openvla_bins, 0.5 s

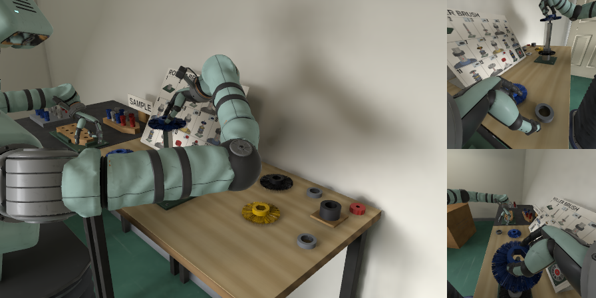R -148 -82 966, -63 76 16, -23 -38 89, 25, tips 13 14 105, 12 65 105, 6 38 53. L -458 -27 1263, 3 96 -29, -100 2 -5, 42, tips 13 -2 104, 13 -76 105, 5 -37 62. Base. Camera 537, 0 -92 -39

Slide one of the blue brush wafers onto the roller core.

127 136 131 128 128 128 30 128 128 128 128 128 128 128 128 128 128 128 128 128 128 128 132 128 128 128 128 128 128 128 128 128 128 128 128
